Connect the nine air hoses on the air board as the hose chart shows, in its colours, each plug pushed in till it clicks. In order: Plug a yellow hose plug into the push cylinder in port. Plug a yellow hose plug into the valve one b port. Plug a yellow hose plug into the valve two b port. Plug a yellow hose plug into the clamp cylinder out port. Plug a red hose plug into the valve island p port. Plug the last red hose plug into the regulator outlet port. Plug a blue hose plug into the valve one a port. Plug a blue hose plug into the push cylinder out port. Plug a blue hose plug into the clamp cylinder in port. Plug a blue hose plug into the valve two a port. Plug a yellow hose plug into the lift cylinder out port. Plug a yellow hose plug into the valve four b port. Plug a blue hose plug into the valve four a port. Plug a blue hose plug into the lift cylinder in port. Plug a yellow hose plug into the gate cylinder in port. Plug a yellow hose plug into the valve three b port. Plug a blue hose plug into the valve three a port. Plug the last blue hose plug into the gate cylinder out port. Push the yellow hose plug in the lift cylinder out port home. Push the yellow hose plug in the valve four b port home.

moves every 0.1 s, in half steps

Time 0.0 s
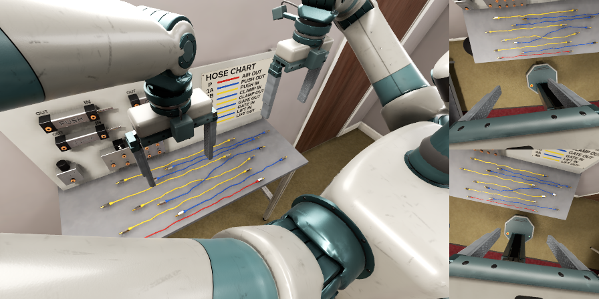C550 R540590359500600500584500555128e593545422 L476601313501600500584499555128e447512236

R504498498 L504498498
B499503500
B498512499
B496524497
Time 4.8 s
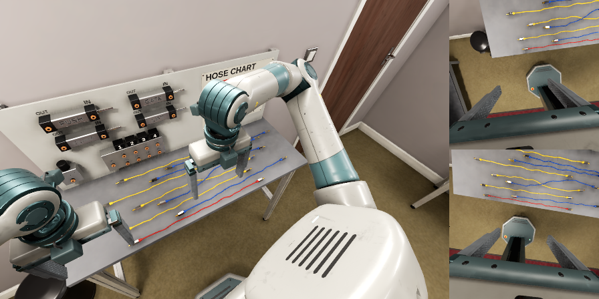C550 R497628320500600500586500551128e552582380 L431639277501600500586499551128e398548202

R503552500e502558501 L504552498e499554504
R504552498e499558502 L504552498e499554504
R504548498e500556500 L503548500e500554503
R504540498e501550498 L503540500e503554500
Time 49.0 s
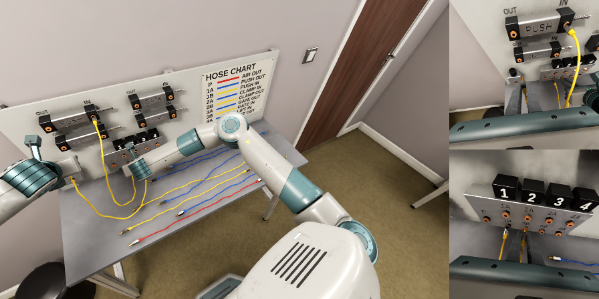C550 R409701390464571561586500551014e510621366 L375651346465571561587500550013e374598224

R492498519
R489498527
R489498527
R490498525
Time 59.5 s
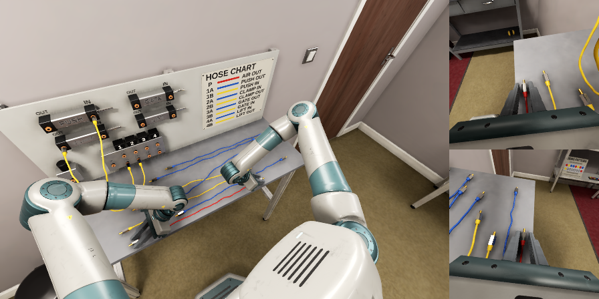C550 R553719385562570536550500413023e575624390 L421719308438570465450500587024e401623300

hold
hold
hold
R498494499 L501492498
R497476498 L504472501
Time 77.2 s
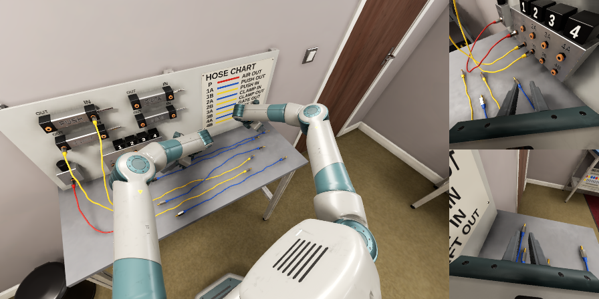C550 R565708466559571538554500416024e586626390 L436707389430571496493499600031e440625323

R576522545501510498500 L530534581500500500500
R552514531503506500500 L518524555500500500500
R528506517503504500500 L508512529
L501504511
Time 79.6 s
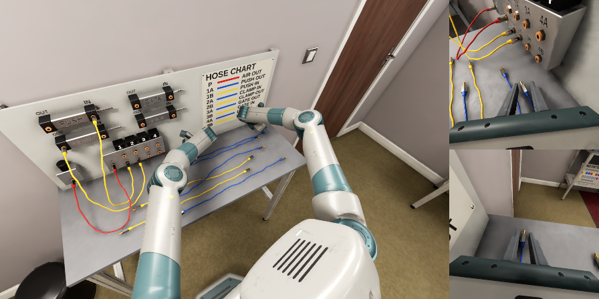C550 R572717471562571534548500412024e584634391 L439717399431571489485500599031e460643328

R498518496 L499518494502500501500
L499510494
hold
hold
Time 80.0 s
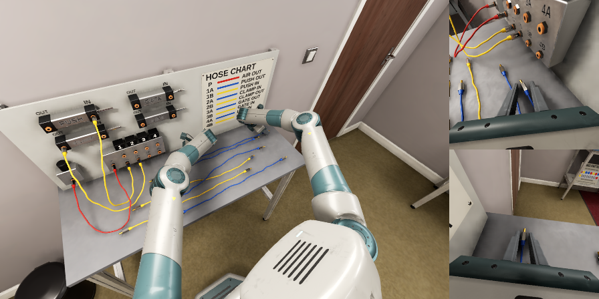C550 R572719471562570534548500412024e583635391 L439719398430571490485500599031e461645328

hold
R500504497500500500476
hold
hold
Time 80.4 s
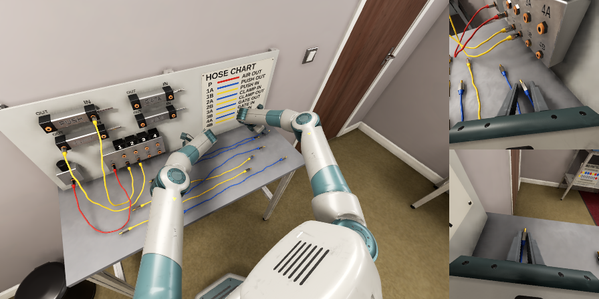C550 R572719471563570534548500412014e583636391 L439719398430571490485500599031e461646328

hold
hold
R498502496
R494502495 L500502497500500500469
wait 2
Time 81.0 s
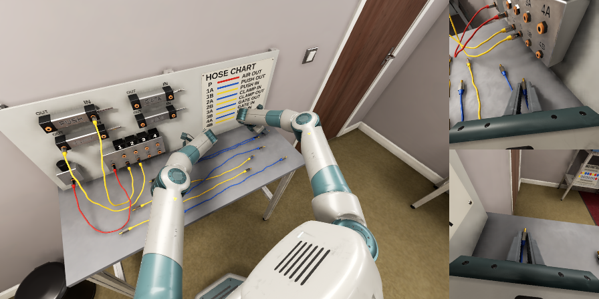C550 R572719471563570535548500412014e582636391 L439719399430570489485500599014e462646328

L498502496
R497498495 L498500496
R492488491 L498486493
R484472488499498502500 L496466489500504497500
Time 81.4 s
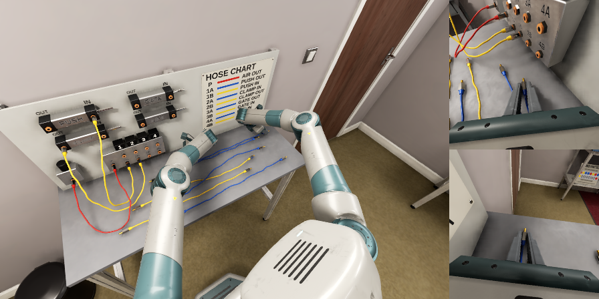C550 R571719471562570534548500412014e583635391 L439719399430570490485500599014e462646328

R472446478 L487438474501508498500
R457428468500494500500 L481418459501512498500
R442420457500492500500 L471410446501516498500
R436426452500492500500 L468412441498518499500
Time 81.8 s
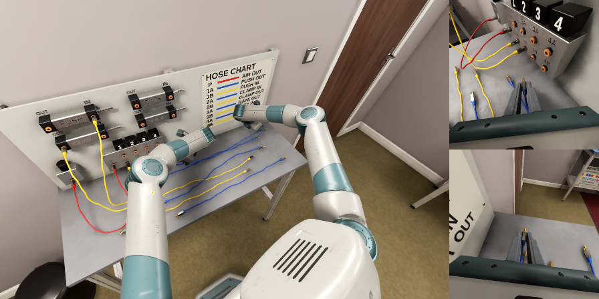C550 R564708466561570537551500414014e584628390 L436707393429571496493499600014e447632326

R444440458500494500500 L471426446498516499500
R458456466500496500500 L479444455498512499500
R475474480 L487466469
R489484488500498500500
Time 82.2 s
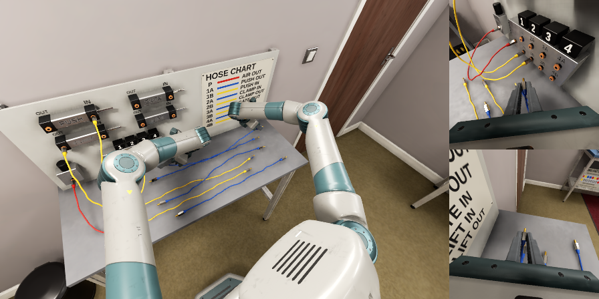C550 R557702461560571538553501415014e584623390 L433698386430571500500499600014e435621321

hold
hold
hold
L500498497500502500500
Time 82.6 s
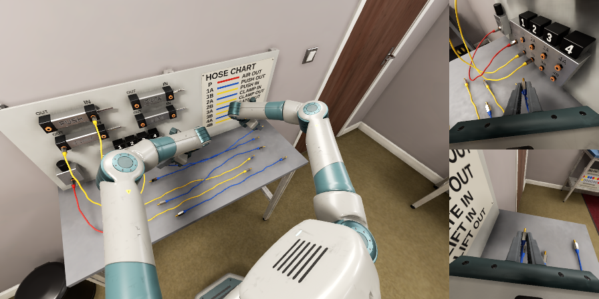C550 R557701461559571538554500416014e584623390 L433698386430571500500500600014e434620320

hold
L500498497
R500498497
R498496496 L498496496
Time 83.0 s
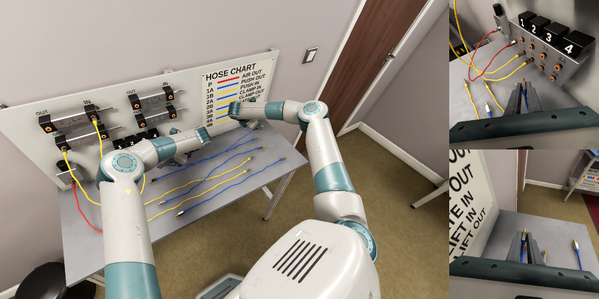C550 R557701461560571538554500416014e584623390 L433698386430571501500500600014e434620320

R489488488500498500500 L493484487500504500500
R473474479500496500500 L486468473500508500500
R450456460502492501500 L473446453500516500500
R427438444502488501500 L463428434500522500500
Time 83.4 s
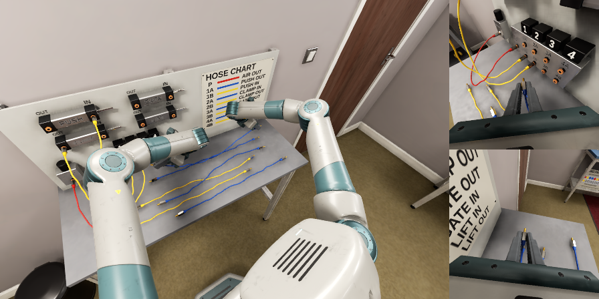C550 R552698457558571540556501417014e583621390 L430693382430571505507499600014e429615317

R410430433502486501500 L451412423500524500500
R401428429502484501500e457452493 L447406419500526500500
R399430427502482501500 L447406419498526499500
R398434426502482501500 L451410420497526500500
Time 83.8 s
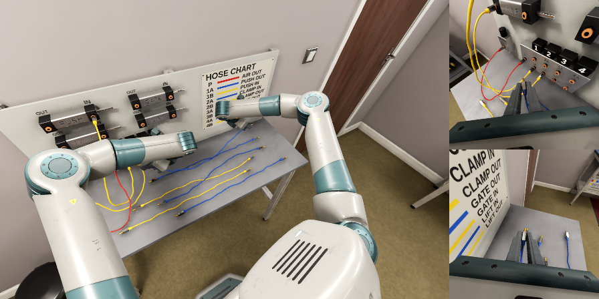C550 R536686446553571547564503423014e579612388 L422678369431571516522499598014e414601304

R396440425502480501500 L454416420497526500500
R392446427503478502500 L459420424499524502500
R388454426505476504500 L461426430500522500500
R385460426505474504500 L466434440500520500500
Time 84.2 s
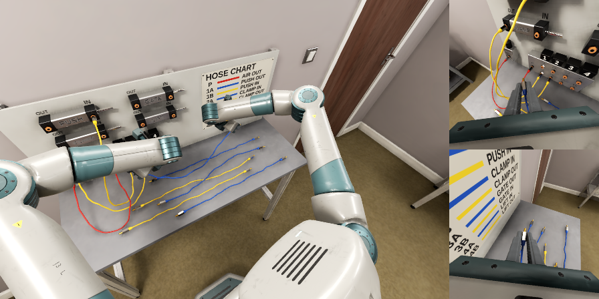C550 R519678434546570555573505432014e571606387 L415665358434571525535499594014e402591288

R383470425505470507500 L474444449500518500500
R382480424505468507500 L481452459500516500500
R382490424505464509500 L489462468500512500500
R380500422507462511500 L493470477500510500500
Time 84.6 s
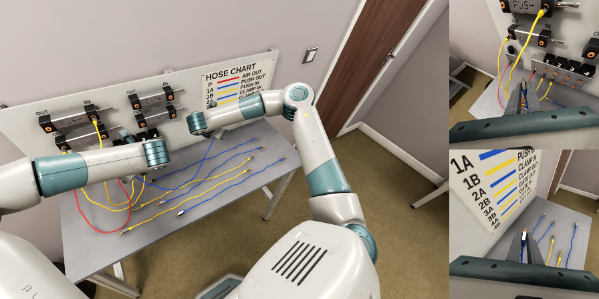C550 R499675421532570564584510447014e561603385 L412658351437571531544499590014e396586276

R378512426506460512500 L498480486
R377520427506458512500 L499482492499504502500
R374522430504456511500e436508487 L499478489499504502500
R374518427503454510500 L491470483500506500500
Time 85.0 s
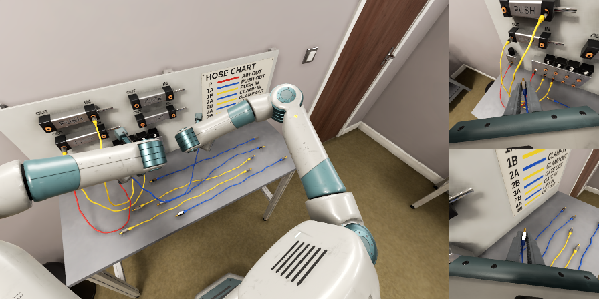C550 R479678410512569571593517468014e551604383 L412655350437571533546500589014e394584273

R372508423501454508500 L472448468500512500500
R372496421501454506500 L454430455500518500500
R372488421499454504500 L440424460500524500500
R373484419499454504500 L431434471500528500500
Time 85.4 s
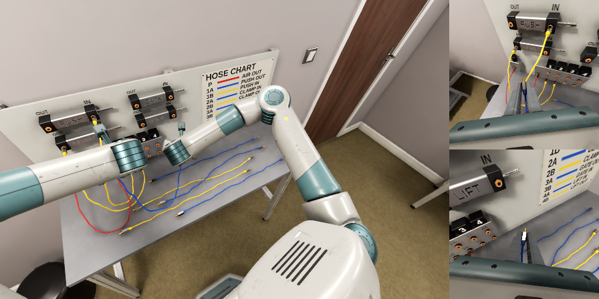C550 R458678397491569572598519493014e540603379 L404645344441571539555500583014e388582258

R374484420499454507500 L432448489500532500500
R376486421500454510500 L435460502500532500500
R377490420500454510500 L440468511502532501500e464532420
R380492420498454512500 L442474515502532501500e469532429
